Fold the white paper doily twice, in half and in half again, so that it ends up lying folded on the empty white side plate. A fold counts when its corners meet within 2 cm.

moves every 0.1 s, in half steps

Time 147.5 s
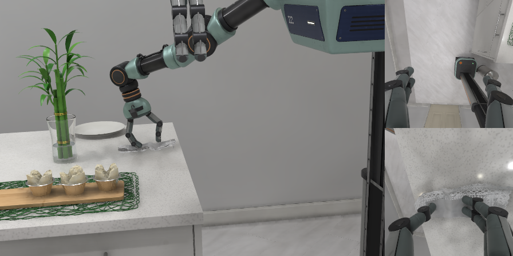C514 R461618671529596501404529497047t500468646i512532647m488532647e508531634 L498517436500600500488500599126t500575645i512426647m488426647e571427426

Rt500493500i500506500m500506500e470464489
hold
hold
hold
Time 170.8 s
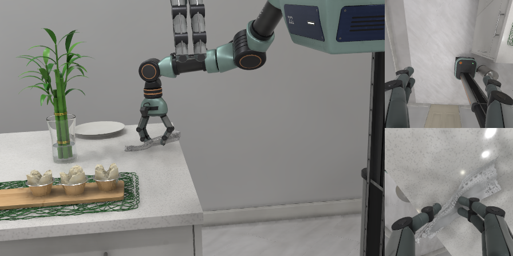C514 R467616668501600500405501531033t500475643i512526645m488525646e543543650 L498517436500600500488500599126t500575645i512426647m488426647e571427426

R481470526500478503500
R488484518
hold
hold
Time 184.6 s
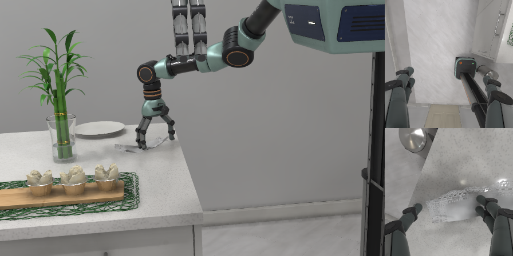C514 R467621682505600504422506438103t500440646i512560647m488560647e535541648 L498518436500600500488500599126t500575645i512426647m488426647e571427426

R539504490500506500500i500499500
R550504489500508500500
R558504488497510500500i500498500
R564504485497512500500i500497500m500498500
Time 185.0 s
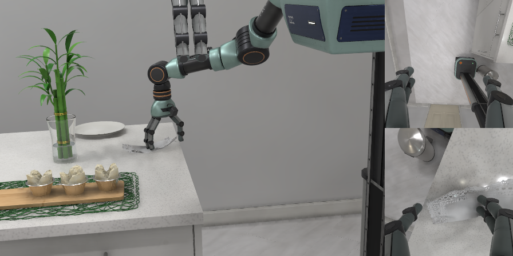C514 R476621679503600503418504442104t500440646i512561646m488561646e547540654 L498518436500600500488500599126t500575645i512426647m488426647e571427426

R564504485499512502500
R562504483497512500500m500497501
R559504484497510500500i500497501
R554504484497510500500m500497501
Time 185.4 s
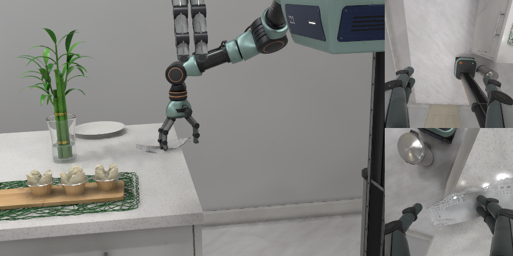C514 R488622676500600501414501449104t500440646i512560646m488561646e560533662 L498517436500600500488500599126t500575645i512426647m488426647e571427426

R551502487498510499500
R544502490498508499500i500497501m500496501
R533504491
R523502493498504499500m500496500
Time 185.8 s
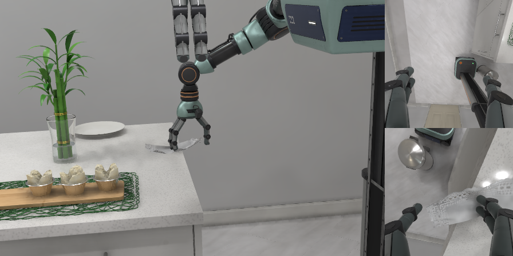C514 R495622673499600500411499454103t500439646i512560646m488561647e565524667 L498517436500600500488500599126t500575645i512426647m488426647e571427426

R515502497500502497500i500497501
Rm500496500
Rm500497501
hold
hold
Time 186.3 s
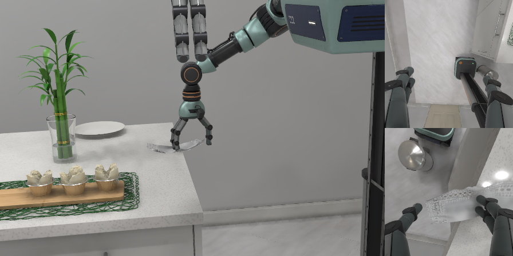C514 R497622673499600500411499455102t500439646i512560647m488559646e565522668 L498518436500600500488500599126t500575645i512426647m488426647e571427426

R507510501495500509500
R507518501488500521500
R509522502485500529500m500499501
R507524501483500530500
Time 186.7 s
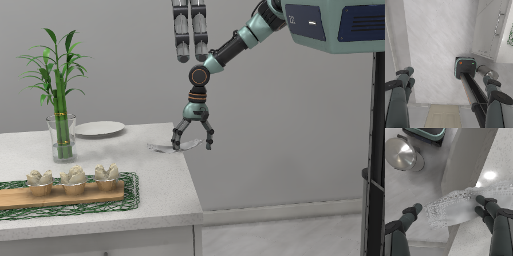C514 R497625673484598492412482456101t500440646i512559647m488558647e567517670 L498518436500600500488500599126t500575645i512426647m488426647e571427426

R506524499483500530500
R504522501483500530500
R503522500483500530500m500499500
R500522500483500530500i500499501
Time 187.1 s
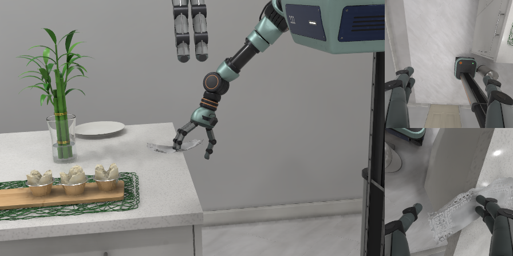C514 R496629672461590480420456460102t500440646i512559647m488559647e572519669 L498517436500600500488500599126t500575645i512426647m488426647e571427426

R500522500485500531500
R497522497485500531500t500504500i500495500m500495500
R494516495485500529500t500503500i500497500m500497500
R491510495488500524500t500503501m500497501
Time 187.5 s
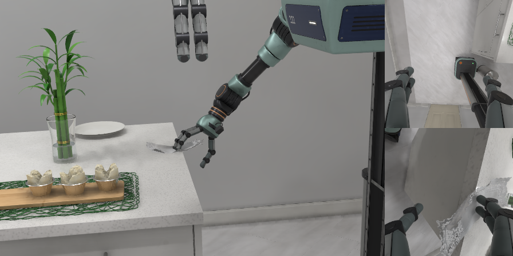C514 R495632672441575470433434466100t500442646i512559646m488559646e577531663 L498517436500600500488500599126t500575645i512426647m488426647e571427426

R489502494493500515500t500503501i500497501m500497501
R488494493497500507500t500502500
R491488492t500504499i500493500m500492500
R492486494t500508499i500489500m500489500
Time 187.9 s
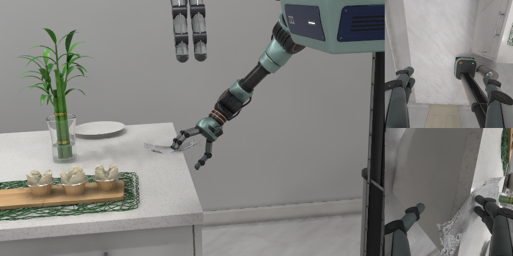C514 R492632670436570468438428468093t500445646i512556647m488556647e577534661 L498517436500600500488500599126t500575645i512426647m488426647e571427426

R492486494t500508500i500490500m500489500
R492486494t500507500i500489500m500488500
R494486495t500505500i500489500m500488500
R494486495501500498500t500505500i500489500m500488500
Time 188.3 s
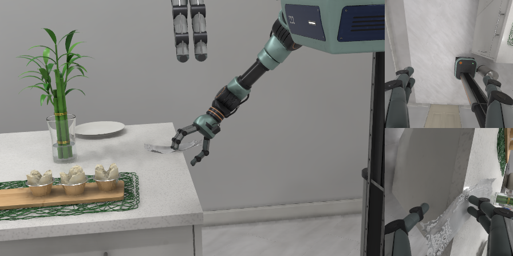C514 R490629669436570468438428468071t500454646i512543647m488542647e576532662 L498517436500600500488500599126t500575645i512426647m488426647e571427426

Rt500506500i500488500m500488500
Rt500507500i500489500m500495500
Rt500511500i500495500m500495500
Rt500511500i500495500m500495500
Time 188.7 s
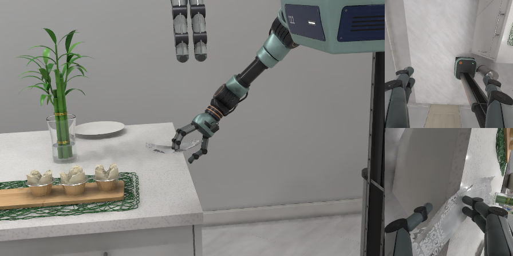C514 R489628669437570468437429468056t500460646i512533647m488533647e576530663 L498517436500600500488500599126t500575645i512426647m488426647e571427426

Rt500502499i500495499m500495499
Rt500502500i500497500m500497500
R503500500t500503499i500497499m500498499
Rt500508499i500495499m500495499
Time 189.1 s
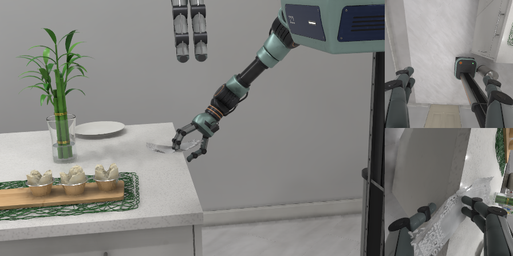C514 R489628669436570468437429468046t500468645i512532647m488532647e576530663 L498518436500600500488500599126t500575645i512426647m488426647e571427426

R501498498t500511498i500491498m500491498
R500496500501500498500t500512497i500489498m500489498
R498494499503500497500t500510498i500488498m500489498
R500494497505500491500t500508498i500489498m500489498
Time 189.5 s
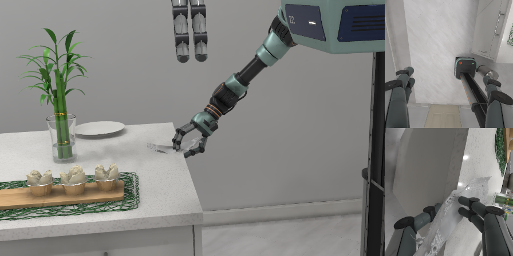C514 R488627669437571469436430467026t500481643i512524645m488524645e576529664 L498518436500600500488500599126t500575645i512426647m488426647e571427426

R500494497507500485500t500506499i500490498m500490498
R500492497511500480500t500505499i500491498m500491498
R498492499513500474500t500504500i500491499m500491499
R500492497514500470500t500504500i500492499m500492499
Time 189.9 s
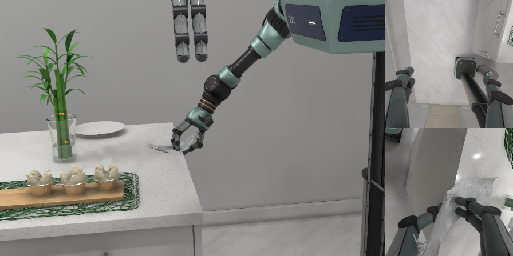C514 R488626668447581473428441463015t500487642i512519645m488520645e573523667 L498518436500600500488500599126t500575645i512426647m488426647e571427426

R500492497515500469500i500492499m500492499
R500494500514500473500t500504499i500492498m500492498
Ri500493499m500493499
Rt500499501i500497500m500497500
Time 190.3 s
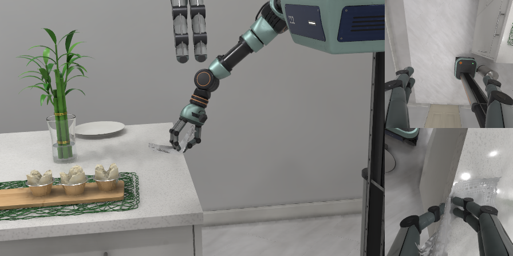C514 R487624668462590481420457459008t500489642i512514644m488515644e569519669 L498518435500600500488500599126t500575645i512426647m488426647e571427426

Rt500497502i500500501m500499501
Ri500499501
Rt500499501m500498500
Rt500501500i500497500m500497500
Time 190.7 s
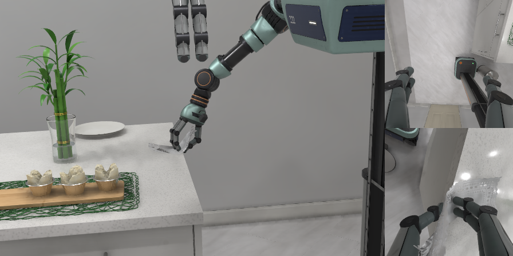C514 R488624668461590481420457459011t500487644i512515645m488515645e569519669 L498517436500600500488500599126t500575645i512426647m488426647e571427426

R503504500502500494500t500503499i500496499m500496499
R500502497509500482500
R498498496514500470500t500501500i500497500m500497500
R497498495518500465500t500499500i500498500
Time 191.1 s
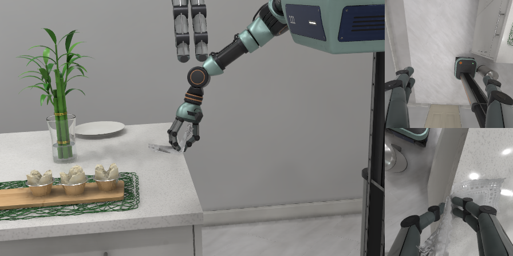C514 R487623668475596487415472456008t500488643i512514645m488514645e567521669 L498517436500600500488500599126t500575645i512426647m488426647e571427426

R494498495518500465500
R492498494518500468500
R486498491518500468500t500501500i500500501
R479498488517500470500m500501501
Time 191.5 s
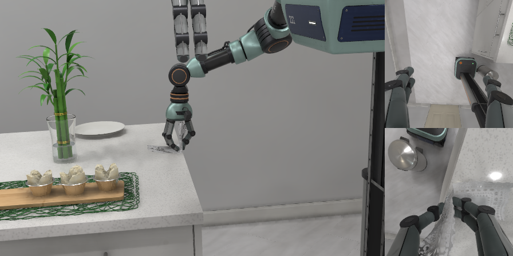C514 R485622667498600499411497454007t500486644i512511644m488511644e561534662 L498517436500600500488500599126t500575645i512426647m488426647e571427426

R471498485515502471500
R465498480515500471500
R461496479513500474500m500502501
R468498479514500476500m500501501
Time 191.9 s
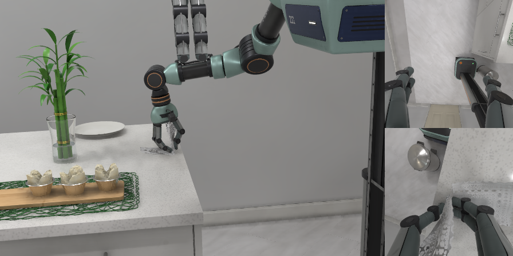C514 R479622664515599507412517456007t500486644i512511645m488511645e547547648 L498517436500600500488500599126t500575645i512426647m488426647e571427426

R475498483512500479500i500501501
R489496488
Rt500502500
Rt500501501i500501501
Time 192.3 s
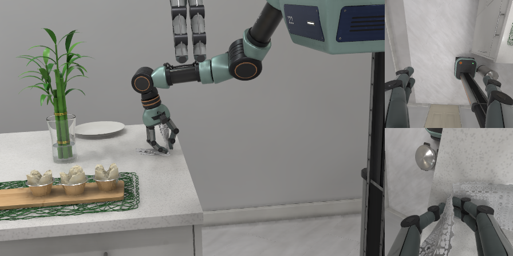C514 R476621662524596512414527457006t500488644i512511645m488511645e539550641 L498518436500600500488500599126t500575645i512426647m488426647e571428426

R503500500
Rt500501500
Ri500499500m500499500
hold
